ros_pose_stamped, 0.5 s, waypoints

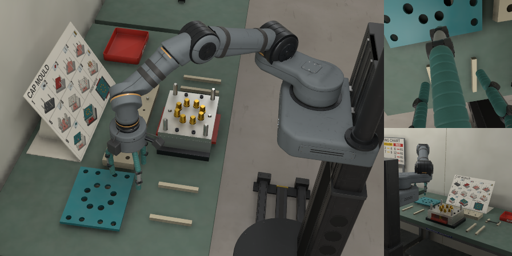R 564 241 134, -1 -1 -100, 56 -83 0, 98. Base. Camera 275 1214 1304, 9 -71 -70, -99 -16 4
pose: {position: {x: 0.5642, y: 0.2405, z: 0.1338}, orientation: {x: 0.956, y: 0.294, z: -0.005, w: 0.002}}
gripper: {position: 0.0978}
base: {forward: 0.0000, left: 0.0000, turn_left: 0.000}

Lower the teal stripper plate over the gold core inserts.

pose: {position: {x: 0.5911, y: 0.2977, z: 0.0744}, orientation: {x: 0.962, y: 0.275, z: -0.003, w: 0.002}}
base: {forward: 0.0000, left: -0.0001, turn_left: 0.000}
